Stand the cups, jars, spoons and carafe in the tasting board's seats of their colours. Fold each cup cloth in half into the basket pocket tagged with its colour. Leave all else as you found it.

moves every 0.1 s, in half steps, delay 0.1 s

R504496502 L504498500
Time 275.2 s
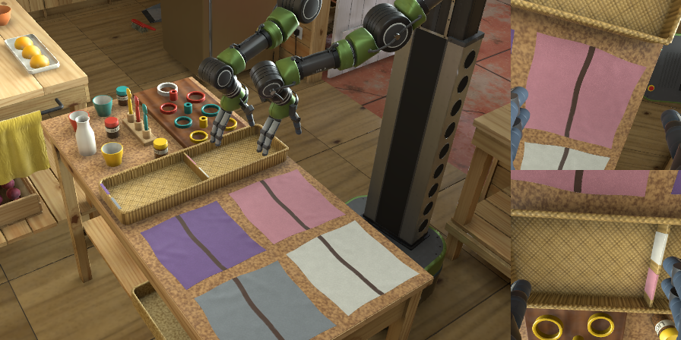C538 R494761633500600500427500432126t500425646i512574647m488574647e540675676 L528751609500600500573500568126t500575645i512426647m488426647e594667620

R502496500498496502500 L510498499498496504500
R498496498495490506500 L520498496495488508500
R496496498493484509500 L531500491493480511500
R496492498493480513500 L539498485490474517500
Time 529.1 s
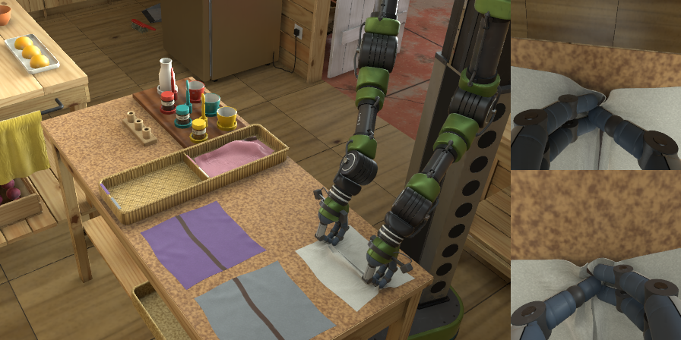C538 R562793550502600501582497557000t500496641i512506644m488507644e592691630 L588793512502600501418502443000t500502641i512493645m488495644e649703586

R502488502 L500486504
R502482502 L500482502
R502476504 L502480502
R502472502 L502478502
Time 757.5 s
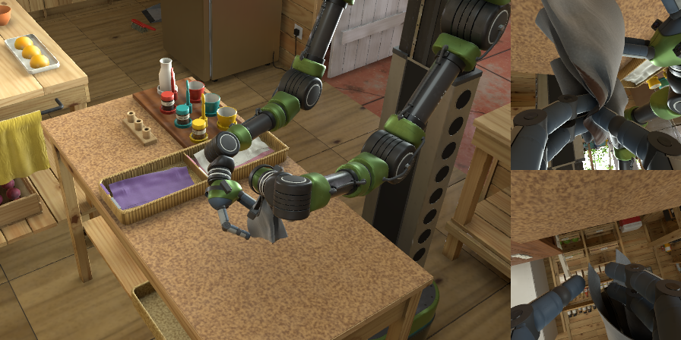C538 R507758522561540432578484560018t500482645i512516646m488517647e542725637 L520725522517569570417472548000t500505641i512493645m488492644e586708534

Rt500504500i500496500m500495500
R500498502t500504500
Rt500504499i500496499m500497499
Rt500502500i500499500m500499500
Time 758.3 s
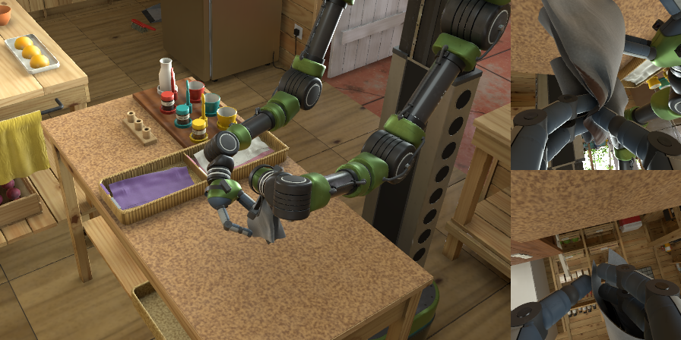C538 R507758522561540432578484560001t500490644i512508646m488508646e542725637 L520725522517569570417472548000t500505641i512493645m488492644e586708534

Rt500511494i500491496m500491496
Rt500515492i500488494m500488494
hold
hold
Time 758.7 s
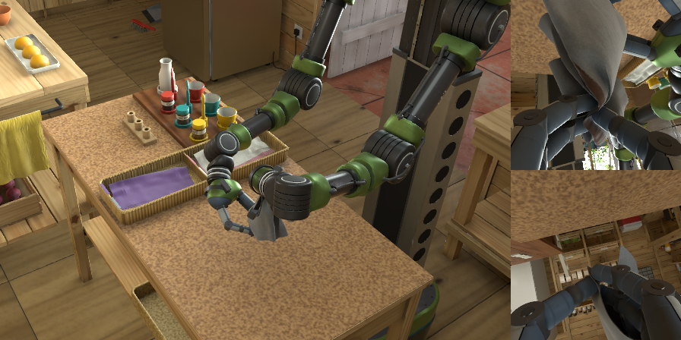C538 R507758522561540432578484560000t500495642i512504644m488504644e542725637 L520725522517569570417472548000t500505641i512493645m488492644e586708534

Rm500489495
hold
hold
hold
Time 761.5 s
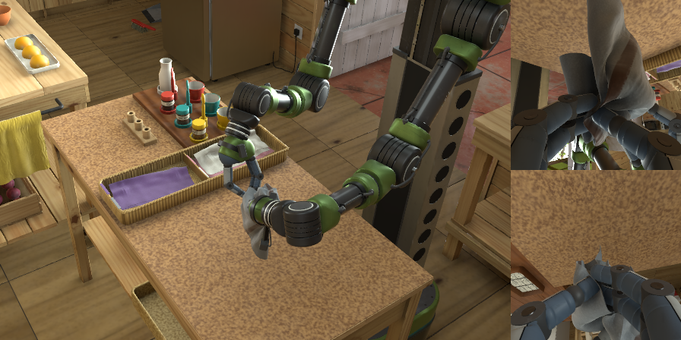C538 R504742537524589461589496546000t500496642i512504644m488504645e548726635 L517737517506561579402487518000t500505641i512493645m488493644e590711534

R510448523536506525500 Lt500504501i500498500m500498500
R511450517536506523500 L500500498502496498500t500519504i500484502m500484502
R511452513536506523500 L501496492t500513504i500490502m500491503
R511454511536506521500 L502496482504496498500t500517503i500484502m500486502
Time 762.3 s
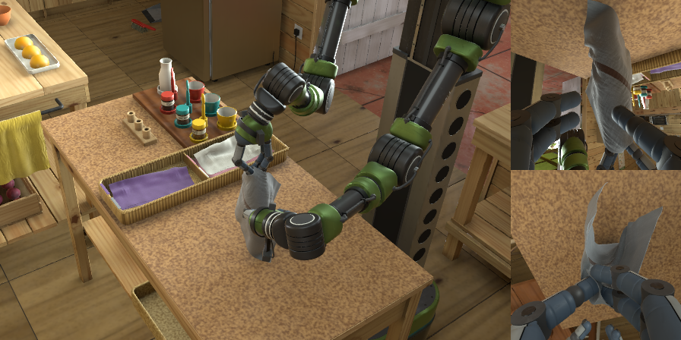C538 R507727542499600498592502539000t500496642i512503644m488504645e550718620 L517738512504556582401490511034t500527646i512475647m488475647e589708531

R507462509531506517500t500512494 L502494480509492495500
R507464511529506517500 L501500490507490495500
R509466511527506516500 L502506500507490495500
R511466511527506516500 L501516508507488495500
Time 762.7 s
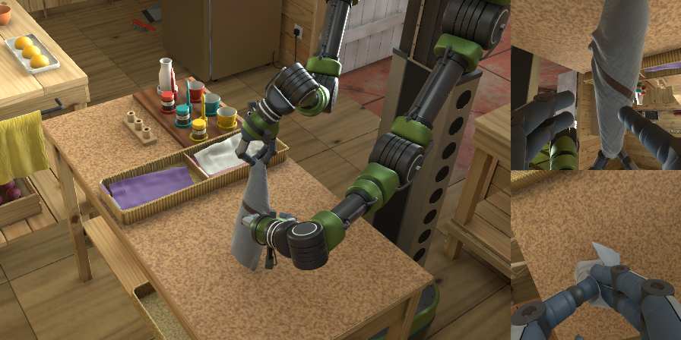C538 R508721543490598515593504537000t500496642i512504644m488504645e552713613 L517738509501552585400493506044t500531646i512471647m488470647e589705527

R513466509527508514500 L503526514509488495500
R513468509527508514500 L502536520510488495500
R511468509525508514500 L502544524510488497500
R509470509523508514500 L502546526510488497500
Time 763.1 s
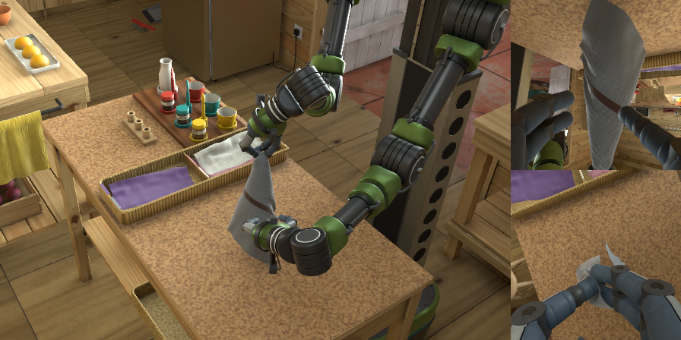C538 R509716545483594530594506534000t500496642i512503644m488504645e554709607 L517743511497548588400496499044t500531646i512470647m488470647e590707529

R507472509523508514500m500488494 L502548526508488497500
R507474511521508512500 L502546526508488497500
R507476509519508512500 L500544524508488497500
R507478507515506509500 L500538522506490497500
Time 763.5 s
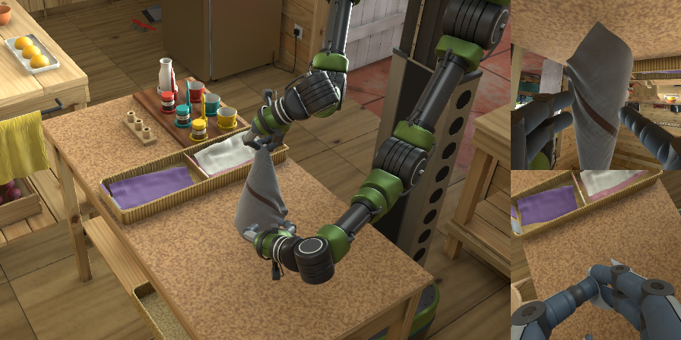C538 R510712546478588542595509530000t500496642i512503644m488504645e556705603 L517750514493544590400498493044t500531646i512470647m488470647e593711532

R505482507513504507500 L500530518506492497500
R503488506510502505500 L501518514
hold
L499502506
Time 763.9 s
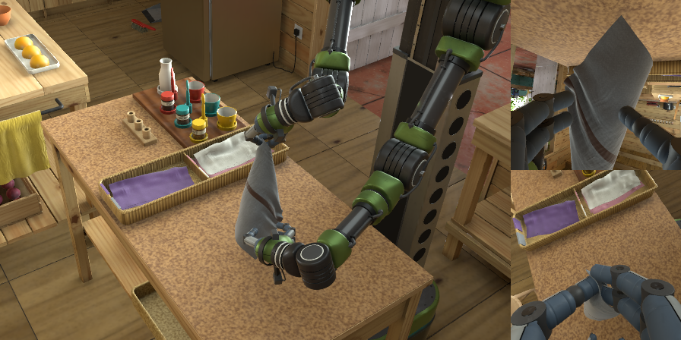C538 R511709547476584549595510529000t500496642i512503644m488504645e557702601 L517755517490541591401500489044t500531646i512470647m488470647e594713533

hold
hold
hold
hold
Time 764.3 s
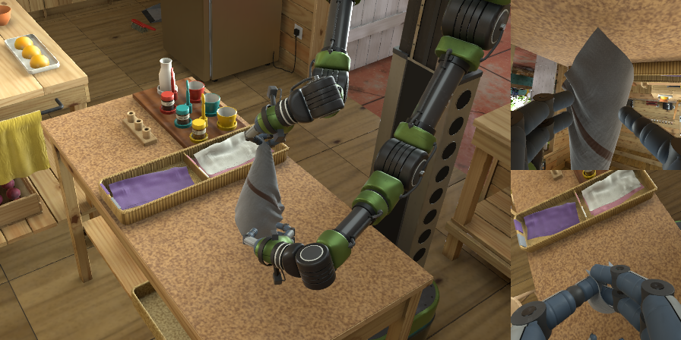C538 R511709547476583550595510529000t500496642i512503644m488504645e557702601 L517755517489541591401500488044t500531646i512470647m488470647e594713534

hold
R500498504
R499500506
hold
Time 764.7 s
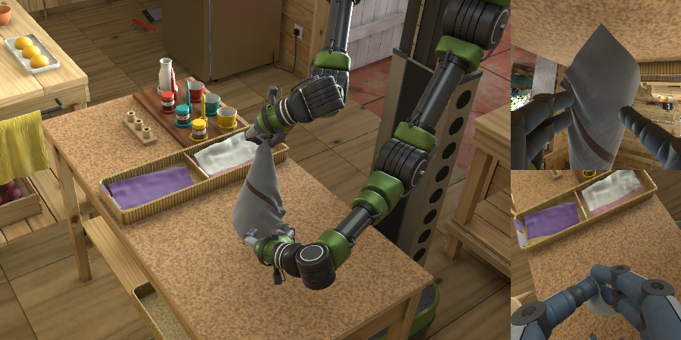C538 R511709547476583550595510529000t500496642i512503644m488504645e557702601 L517755517489541591401500488044t500531646i512470647m488470647e594713534

hold
R500498504
hold
hold
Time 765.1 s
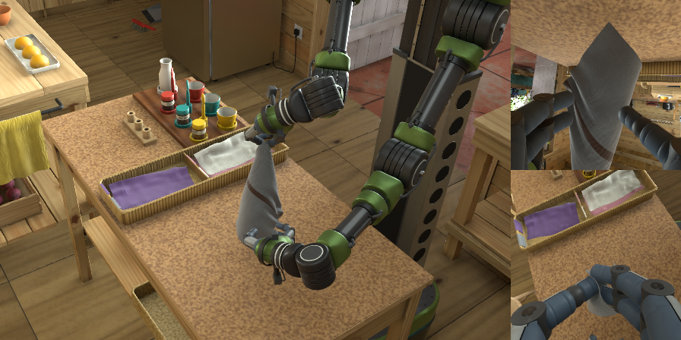C538 R511709547476583550595510529000t500496642i512503644m488504645e557703601 L517755517489541591401500488044t500531646i512470647m488470647e594713534

hold
hold
hold
hold
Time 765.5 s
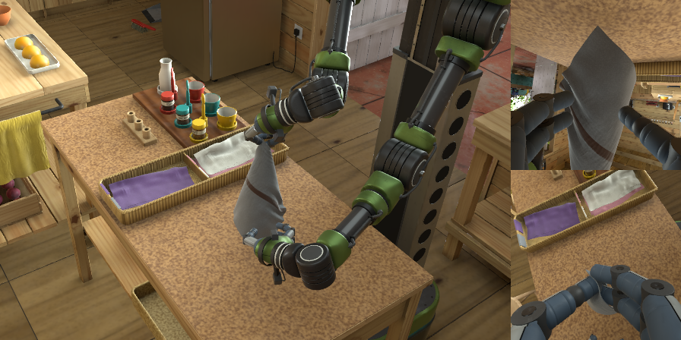C538 R511709547476583550595510529000t500496642i512503644m488504645e557702601 L517755517489541591401500488044t500531646i512470647m488470647e594713534

hold
hold
hold
hold
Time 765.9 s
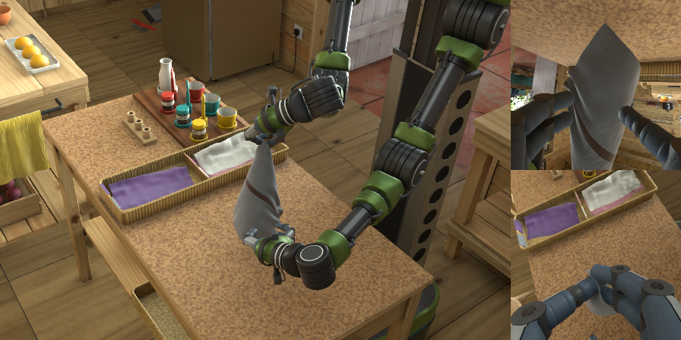C538 R511709547476583550595510529000t500496642i512503644m488504645e557702601 L517755517489541591401500488044t500531646i512470647m488470647e594713534

hold
hold
hold
hold
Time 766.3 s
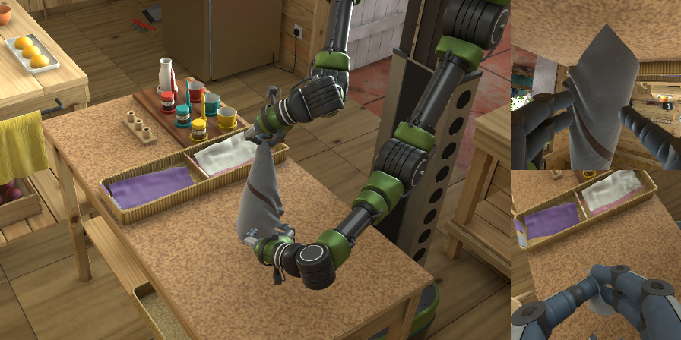C538 R511709547476583550595510529000t500496642i512503644m488504645e557702601 L517755517489541591401500488044t500531646i512470647m488470647e594713534

hold
hold
hold
hold
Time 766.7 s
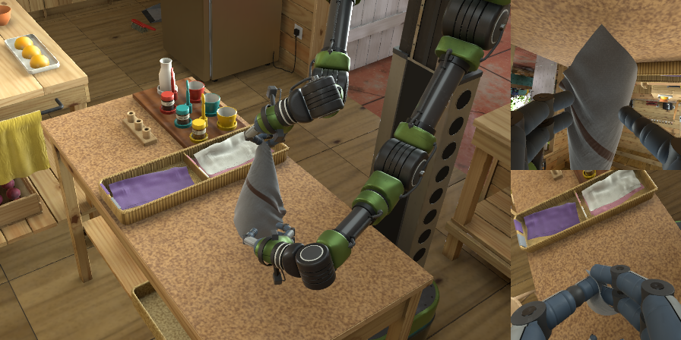C538 R511709547476583550595510529000t500496642i512503644m488504645e557702601 L517755517489541591401500488044t500531646i512470647m488470647e594713534

hold
hold
hold
hold
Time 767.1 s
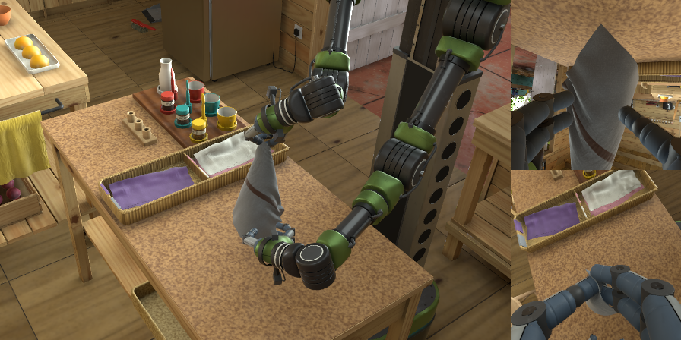C538 R511709547476583550595510529000t500496642i512503644m488504645e557702601 L517755517489541591401500488044t500531646i512470647m488470647e594713534

hold
hold
hold
hold
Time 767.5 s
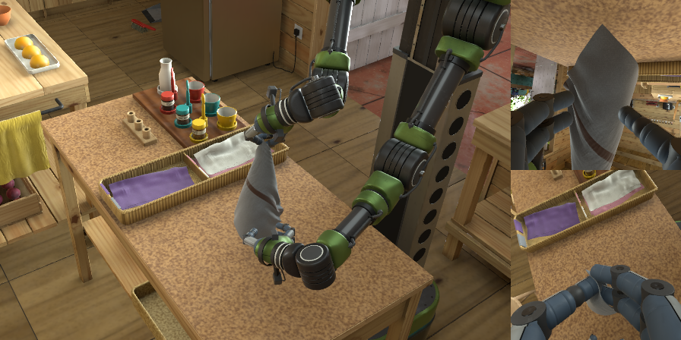C538 R511709547476583550595510529000t500496642i512503644m488504645e557702601 L517755517489541591401500488044t500531646i512470647m488470647e594713534

hold
hold
hold
hold
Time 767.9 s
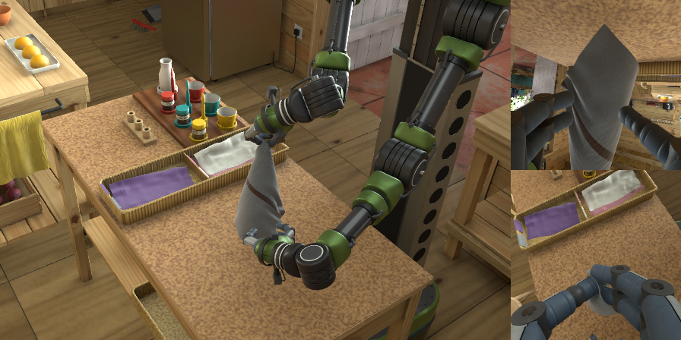C538 R511709547476583550595510529000t500496642i512503644m488504645e557702601 L517755517489541591401500488044t500531646i512470647m488470647e594713534

hold
hold
R500496504490498497500
R500496504483496492500
R499496506473492488500
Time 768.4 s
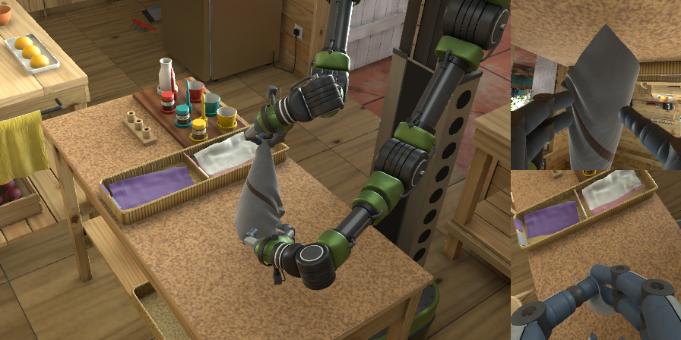C538 R511709547476585548595510529000t500496642i512503644m488504645e557703601 L517755517489541591401500488044t500531646i512470647m488470647e594713534

R499496508467490485500
R499498510461488482500
R499498508459486482500
R499498508457486482500
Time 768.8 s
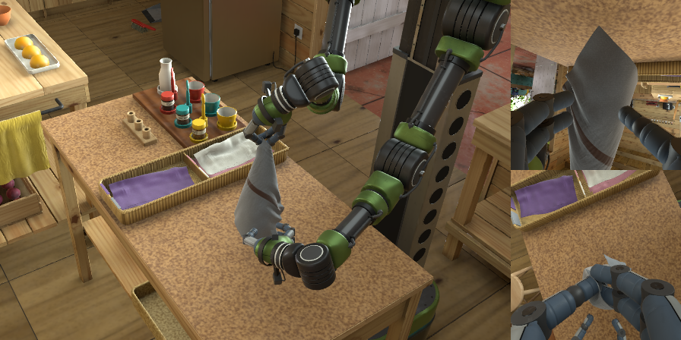C538 R511709547481593530594509533000t500496642i512503644m488504645e555707605 L517755517489541591401500488044t500531646i512470647m488470647e594713534

R499496508457486484500
R501496508459486484500
R499496508461486486500
R501496508467488489500
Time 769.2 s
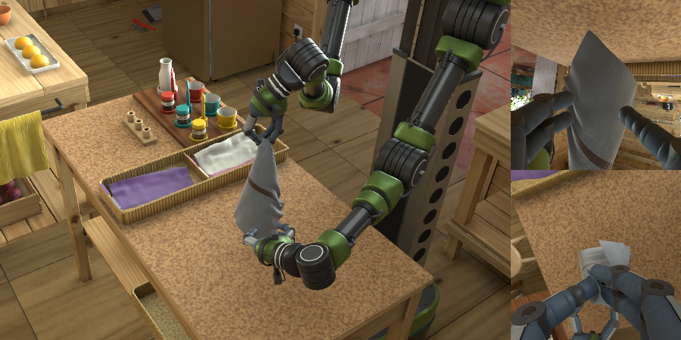C538 R511709547488599506592509538000t500496642i512503644m488504645e553712611 L517755517489541591401500488044t500531646i512470647m488470647e594713533

R501498508473490492500
R501498506482494494500
L502498502
hold
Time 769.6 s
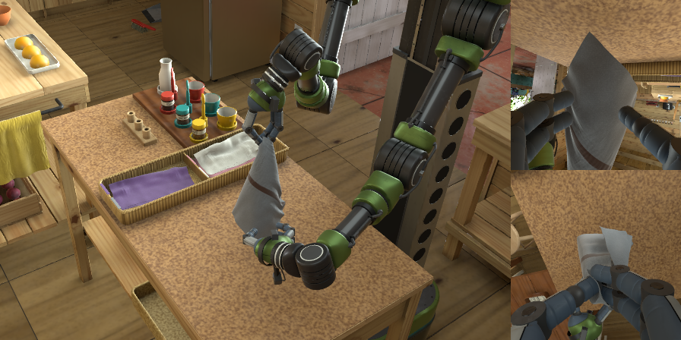C538 R511709548492599492590511542000t500496642i512504644m488504645e552716617 L517755517489541591401500488044t500531646i512470647m488470647e594713533

hold
R500500502498500500500
hold
R500498504
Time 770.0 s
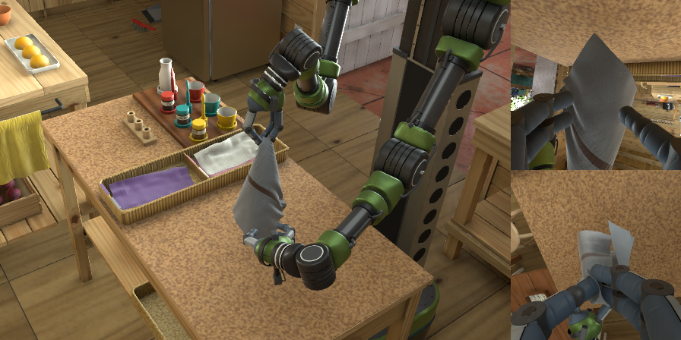C538 R511709547492599491590511542000t500496642i512504644m488504645e552717617 L517755517489541591401500488044t500531646i512470647m488470647e594713533

hold
R502498504
hold
hold
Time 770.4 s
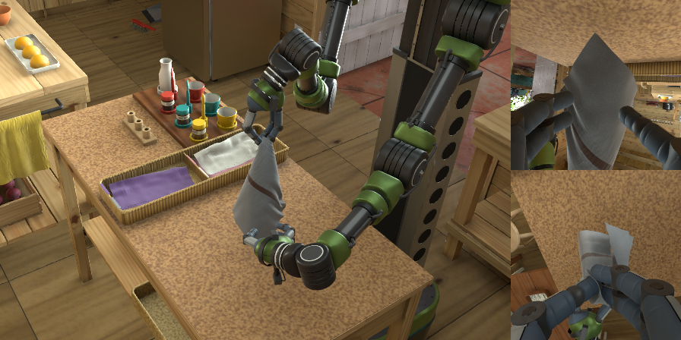C538 R511709547492599490590511542000t500496642i512504644m488504645e552717618 L517755517489541591401500488044t500531646i512470647m488470647e594713533

hold
hold
hold
hold
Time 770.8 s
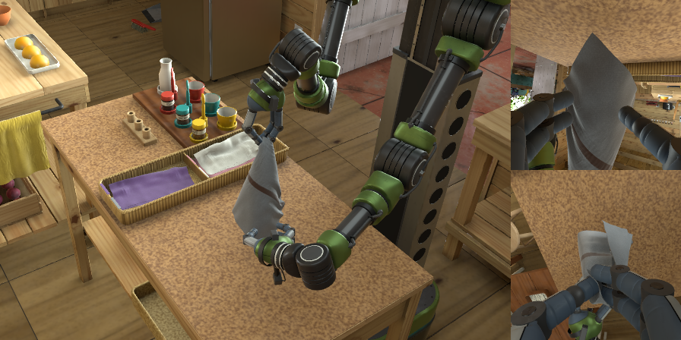C538 R511709547492599490590511542000t500496642i512504644m488504645e552717618 L517755517489541591401500488044t500531646i512470647m488470647e594713533

hold
hold
hold
hold
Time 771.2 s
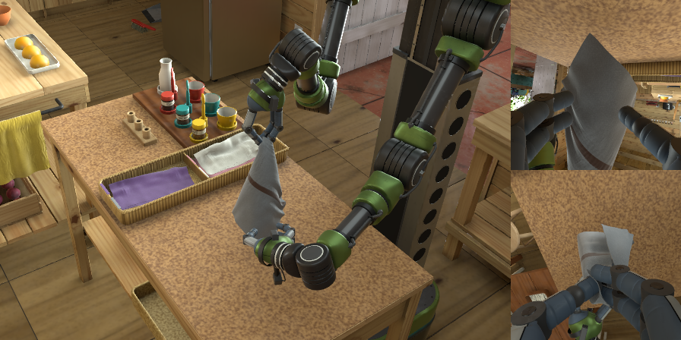C538 R511709547492599490590511542000t500496642i512504644m488504645e552717618 L517755517489541591401500488044t500531646i512470647m488470647e594713533

R507498511500494498500 L499496510498504500500
R515498517498490496500 L499496516496510500500t500499500
R522498524498484496500 L496494524494518501500
R528498529499480494500 L494492528494522501500i500501500m500501500
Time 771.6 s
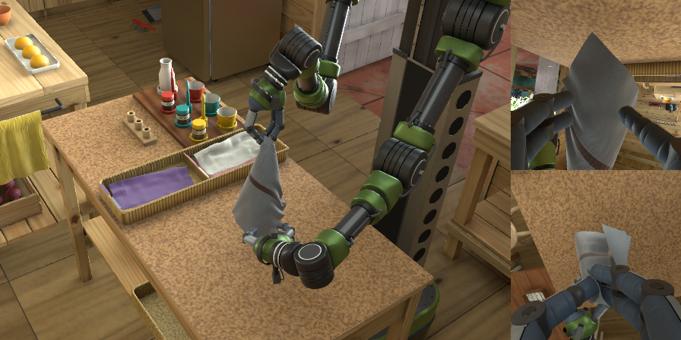C538 R512709549494599490589510544000t500496642i512503644m488504645e552717618 L517755518492542591400500491044t500531646i512470647m488470647e594713534

R531498531497478494500 L493492532494524499500
R535498533497476494500 L493490534494526499500t500499500
R537498535497474494500 L493492535494528499500
R541498538497472492500 L492492539494528499500i500501500m500501500
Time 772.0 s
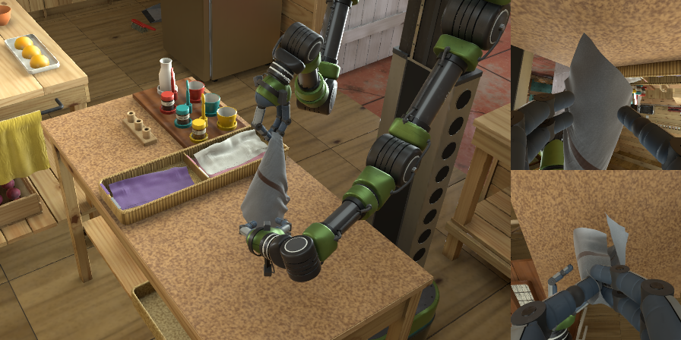C538 R517709553498599488583508555000t500496642i512503644m488504645e553720622 L516754522504544590400500505042t500530646i512471647m488471647e589710533

R541498540497470492500 L492494539496528500500t500499500
R543498540495470491500 L492494543496528502500
R543500540495470493500 L494494546496528502500t500499500i500501500m500502500
R543498540493470493500 L494494550496526502500m500501500
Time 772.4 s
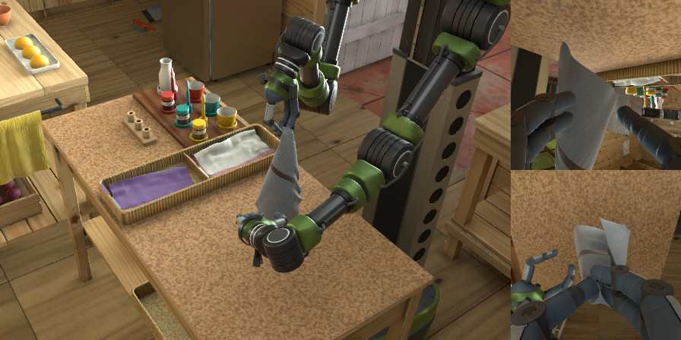C538 R524709558504599486574506567000t500496642i512503644m488504645e554723626 L515754528518547587402500520041t500529646i512472647m488471647e584707534

R543500540493470493500 L495494554496526502500t500496499i500504499m500504499
R541498540493472493500 L497494558496528502500t500497500i500503500m500503500
R539500538495472493500 L496494562496528502500t500495499i500505499m500505499
R537500533495474493500 L496496564496528502500t500499500i500502500m500502500
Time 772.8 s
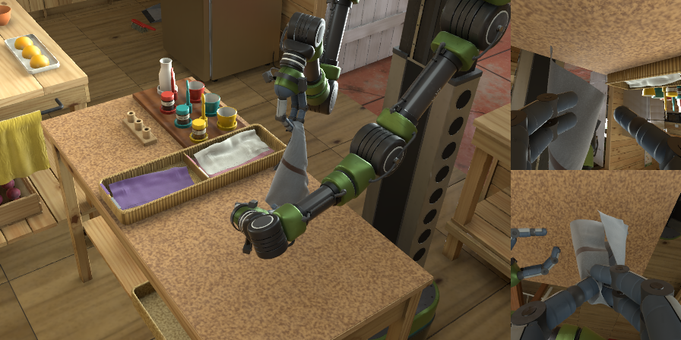C538 R531709564510598483562507578000t500496642i512503644m488504645e555726632 L514753536530549582406499535035t500526645i512475647m488475647e580706537

R535500531495476493500 L498496564498528500500t500496499i500504499m500503499
R532498529495480493500 L498496564498526500500t500501500i500499500m500499500
R528498525494482495500 L501496560498526500500t500497500i500502500m500502500
R524498520494486495500t500512494 L501496558500522500500t500502501i500499501m500499501
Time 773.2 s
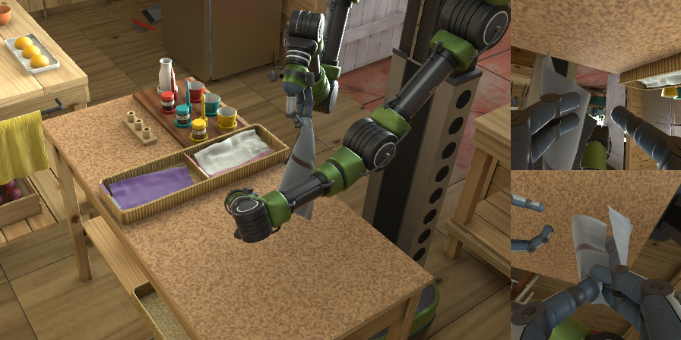C538 R536709569515597482552508585000t500496642i512503644m488504645e556728636 L514753546542550576413500548030t500524645i512477646m488477646e576706542

R517498514496490498500 L502496550500520500500t500497500i500503500m500502500
L500498542500516500500t500501500i500500501m500500501
L499498528
L501498514500506500500i500499500
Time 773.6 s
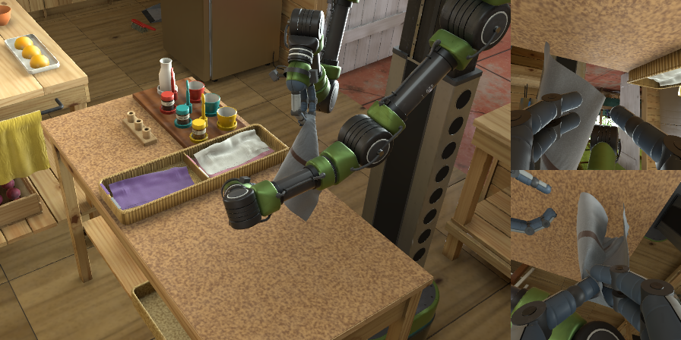C538 R539709570517597481547509588000t500496642i512503644m488504645e556729639 L514753553550550571418500558029t500523645i512478647m488477647e574706546

hold
Lm500500499
hold
hold
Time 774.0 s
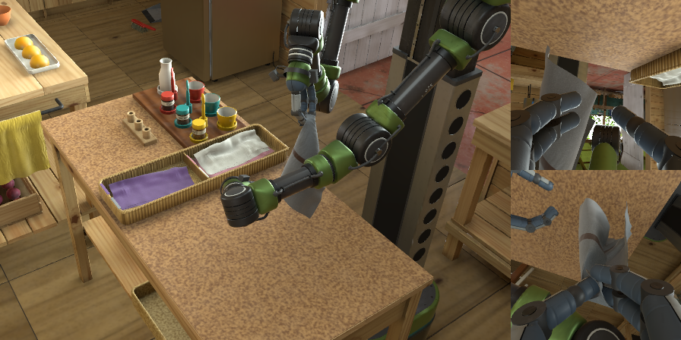C538 R539709570517597481547509588000t500496642i512503644m488504645e556729639 L514753554551550570419500559030t500524645i512477647m488477647e573706547

hold
hold
R504500500
hold
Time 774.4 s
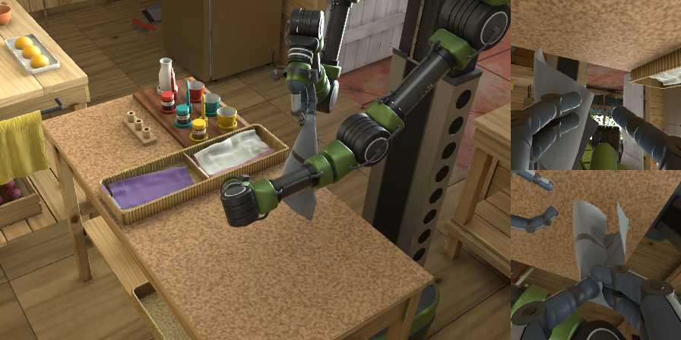C538 R539709570517597481547509588000t500496642i512503644m488504645e556729639 L514753554551550570419500559030t500524645i512477647m488477646e573706547

hold
hold
hold
hold
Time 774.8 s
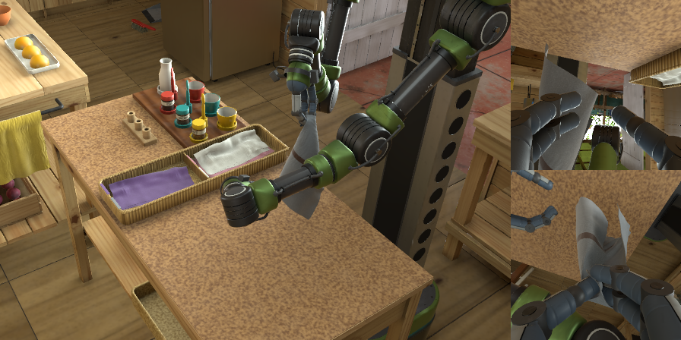C538 R539709570517597481547509588000t500496642i512503644m488504645e557729639 L514753554551550570419500559030t500524645i512477647m488477646e573706547

hold
hold
hold
hold
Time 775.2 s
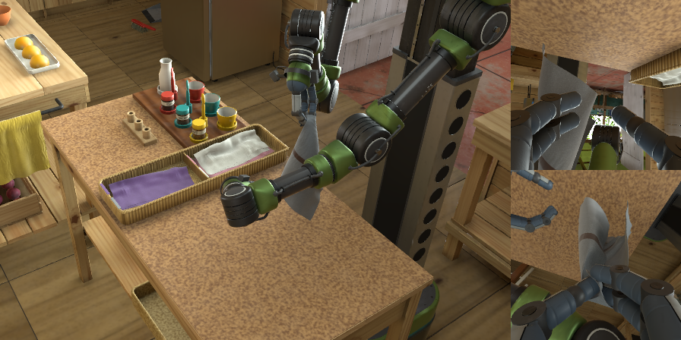C538 R539709570517597481547509588000t500496642i512503644m488504645e557729639 L514753554551550570419500559030t500524645i512477647m488477646e573706547

hold
hold
hold
hold
